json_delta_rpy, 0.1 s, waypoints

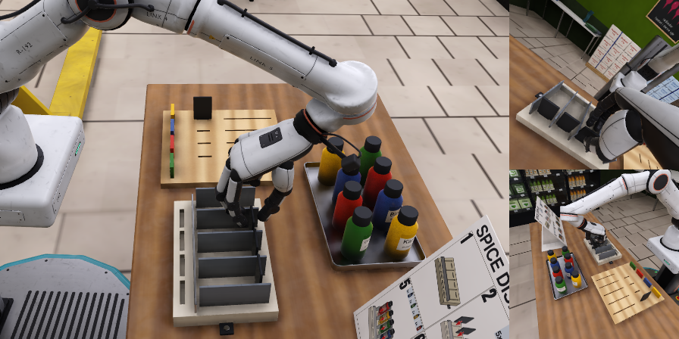R 579 -141 938, -6 0 -100, -99 -12 6, 20, tips 21 46 176, 34 87 178, 9 87 178, -14 57 93, -31 56 84. Base. Camera 534 -839 1644, 5 76 -65, 100 -1 6

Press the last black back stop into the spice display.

{"arm": {"position": {"x": -0.7, "y": 1.2, "z": 24.6}, "rotation": {"roll": -0.2, "pitch": 0.0, "yaw": 0.1}, "thumb": {"thumb_x": 0.0, "thumb_y": 0.1, "thumb_z": 0.0}, "index": {"index_x": 0.0, "index_y": 0.1, "index_z": 0.0}, "middle": {"middle_x": 0.9, "middle_y": -0.6, "middle_z": 0.0}, "ring": {"ring_x": -0.1, "ring_y": 0.5, "ring_z": -0.4}, "little": {"little_x": 0.2, "little_y": 0.1, "little_z": 0.1}}, "base": {"forward": -0.3, "left": -0.1, "turn_left": 0.0}}
